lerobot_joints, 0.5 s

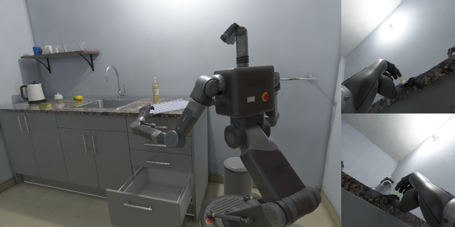R joints 16 27 -25 102 -20 21 55, 520 -67 933, 68 69 -24, 17 17 97, 24, tips 16 28 123, 21 67 125, 4 68 125, -12 68 122, -28 70 109. L joints 14 29 21 77 135 -69 -91, 508 361 925, 68 -69 -24, -17 17 -97, 25, tips 16 -27 124, 21 -67 125, 4 -68 125, -13 -66 121, -28 -69 109. Torso joints 251. Camera -811 829 1250, 88 -41 -24, -43 -90 -6
{"right_j1.pos": 16.1, "right_j2.pos": 27.0, "right_j3.pos": -25.2, "right_j4.pos": 102.2, "right_j5.pos": -20.0, "right_j6.pos": 20.5, "right_j7.pos": 54.7, "right_grip.pos": 25, "right_thumb_x.pos": 15.6, "right_thumb_y.pos": 27.9, "right_thumb_z.pos": 123.5, "right_index_x.pos": 21.0, "right_index_y.pos": 66.7, "right_index_z.pos": 124.9, "right_middle_x.pos": 3.8, "right_middle_y.pos": 67.6, "right_middle_z.pos": 125.0, "right_ring_x.pos": -12.3, "right_ring_y.pos": 68.0, "right_ring_z.pos": 122.1, "right_little_x.pos": -28.0, "right_little_y.pos": 70.1, "right_little_z.pos": 109.5, "left_j1.pos": 13.6, "left_j2.pos": 29.3, "left_j3.pos": 20.9, "left_j4.pos": 77.2, "left_j5.pos": 135.5, "left_j6.pos": -68.6, "left_j7.pos": -91.1, "left_grip.pos": 27, "left_thumb_x.pos": 15.5, "left_thumb_y.pos": -26.7, "left_thumb_z.pos": 123.9, "left_index_x.pos": 21.0, "left_index_y.pos": -66.5, "left_index_z.pos": 125.2, "left_middle_x.pos": 3.8, "left_middle_y.pos": -67.8, "left_middle_z.pos": 125.3, "left_ring_x.pos": -13.0, "left_ring_y.pos": -66.0, "left_ring_z.pos": 121.2, "left_little_x.pos": -27.9, "left_little_y.pos": -68.5, "left_little_z.pos": 109.2, "t1.pos": 250.9}

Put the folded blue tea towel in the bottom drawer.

{"right_j1.pos": 18.0, "right_j2.pos": 27.2, "right_j3.pos": -26.3, "right_j4.pos": 102.8, "right_j5.pos": -20.0, "right_j6.pos": 18.5, "right_j7.pos": 55.5, "right_grip.pos": 29, "right_thumb_x.pos": 14.9, "right_thumb_y.pos": 25.4, "right_thumb_z.pos": 124.4, "right_index_x.pos": 21.0, "right_index_y.pos": 68.7, "right_index_z.pos": 124.9, "right_middle_x.pos": 3.8, "right_middle_y.pos": 68.9, "right_middle_z.pos": 124.9, "right_ring_x.pos": -12.2, "right_ring_y.pos": 68.4, "right_ring_z.pos": 122.0, "right_little_x.pos": -27.9, "right_little_y.pos": 70.6, "right_little_z.pos": 109.4, "left_j1.pos": 14.1, "left_j2.pos": 29.7, "left_j3.pos": 20.7, "left_j4.pos": 79.3, "left_j5.pos": 134.9, "left_j6.pos": -66.8, "left_j7.pos": -89.1, "left_grip.pos": 29, "left_thumb_x.pos": 15.3, "left_thumb_y.pos": -25.5, "left_thumb_z.pos": 124.5, "left_index_x.pos": 21.0, "left_index_y.pos": -69.1, "left_index_z.pos": 125.5, "left_middle_x.pos": 3.8, "left_middle_y.pos": -68.8, "left_middle_z.pos": 125.3, "left_ring_x.pos": -13.0, "left_ring_y.pos": -69.4, "left_ring_z.pos": 121.2, "left_little_x.pos": -27.9, "left_little_y.pos": -70.5, "left_little_z.pos": 109.2, "t1.pos": 250.9}
